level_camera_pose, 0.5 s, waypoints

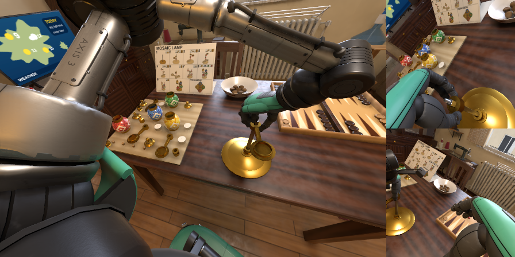R 434 130 134, -36 92 13, -12 -19 98, 96, tips 15 -12 123, 21 106 124, 4 106 125, -13 107 122, -28 104 102. L 156 294 281, 3 100 2, 66 -1 -75, 21, tips 15 -27 124, 24 -64 126, 6 -62 125, -10 -43 56, -22 -42 51. Base. Head 35 37. Camera 477, -8 72 69, 99 11 0
R609533283464592513488481598096t500500500i500500500m500500500r500500500l500500500 L539574320503600502566499425021t500500500i500500500m500500500r500500500l500500500 B500500500 E500500

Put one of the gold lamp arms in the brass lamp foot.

R608533284 L539580320525594522565500424005t501488497i499507498m500504499l500501501
